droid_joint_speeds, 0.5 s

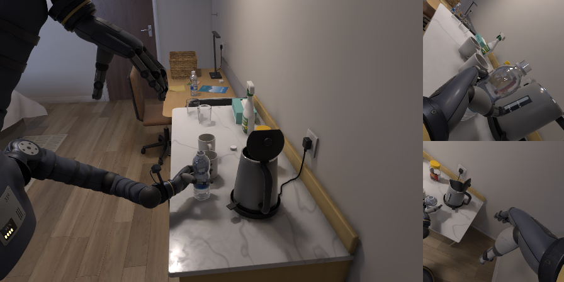R joints 145 3 -79 23 -94 111 -159, 519 -123 522, 0 0 -100, 100 0 0, 96, tips 15 -12 123, 21 106 124, 4 106 125, -13 107 122, -28 104 102. L joints 47 22 -50 97 -38 -86 159, 697 191 100, 100 -9 0, -9 -100 0, 76, tips 15 -4 125, 21 -103 125, 4 -88 125, -12 -89 121, -28 -90 109. Torso joints 560. Camera 615 -645 697, 10 87 -48, 99 -11 0

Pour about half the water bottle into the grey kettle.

[0.00, 0.00, 0.00, 0.00, 0.00, 0.00, 0.00, 0.00, 0.000, 0.000, 0.000, 0.000, 0.000, 0.000, 0.000, 0.000, 0.000, 0.000, 0.000, 0.000, 0.000, 0.000, 0.000, 0.00, 0.00, 0.00, 0.00, 0.00, 0.00, 0.00, 0.39, 0.000, -0.017, -0.001, 0.000, 0.005, -0.001, 0.000, 0.018, 0.000, 0.000, 0.012, 0.000, 0.000, 0.016, 0.002, 0.000]
